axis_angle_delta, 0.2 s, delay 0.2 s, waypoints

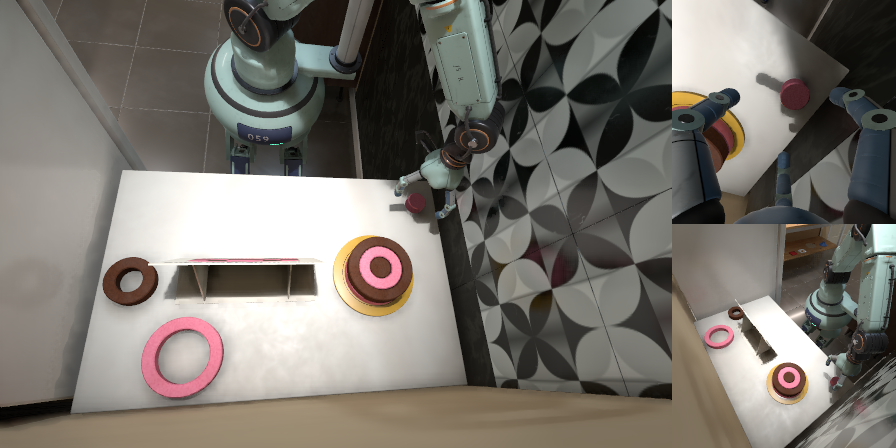R 278 388 95, 0 -1 -100, 0 100 -1, 111, tips 0 -62 147, 56 32 147, -56 32 147. Base. Camera 663 33 792, -39 17 -91, 5 98 17

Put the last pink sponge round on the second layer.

position: -1.3 1.5 -3.1; rotation: 0.87 0.49 -0.01 0.7; gripper: 9.5; thumb: 0.0 0.9 0.0; index: -0.7 -0.4 0.0; middle: 0.7 -0.4 0.0
base: -0.1 0.0 0.0
